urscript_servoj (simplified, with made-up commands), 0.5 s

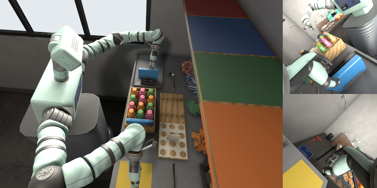R joints 150 93 -136 120 -149 135 -90, 441 -443 942, -2 -13 -99, -14 -98 14, 11, tips 13 27 105, 18 51 105, 3 52 105. L joints 86 66 -52 68 162 -118 -33, 578 276 917, -9 1 -100, 16 99 -1, 42, tips 13 -12 104, 18 -66 106, 4 -66 105. Torso joints 131. Base. Camera 449 -569 1645, 5 63 -77, 100 -6 1
right: servoj([2.6109, 1.6251, -2.3749, 2.0921, -2.6070, 2.3573, -1.5709])
right: rq_move(219)
right: set_thumb([0.013, 0.027, 0.105])
right: set_index([0.018, 0.051, 0.105])
right: set_middle([0.003, 0.052, 0.105])
left: servoj([1.5015, 1.1569, -0.9053, 1.1824, 2.8291, -2.0515, -0.5678])
left: rq_move(123)
left: set_thumb([0.013, -0.012, 0.104])
left: set_index([0.018, -0.066, 0.106])
left: set_middle([0.004, -0.066, 0.105])
set_torso([0.131])
set_base([0.000, 0.000, 0.0000])

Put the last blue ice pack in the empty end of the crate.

right: rq_move(221)
right: set_thumb([0.012, 0.027, 0.105])
right: set_index([0.017, 0.051, 0.105])
left: servoj([1.4232, 1.1355, -0.8866, 1.1798, 2.7525, -1.9962, -0.6426])
left: rq_move(122)
set_base([0.000, 0.000, -0.0001])
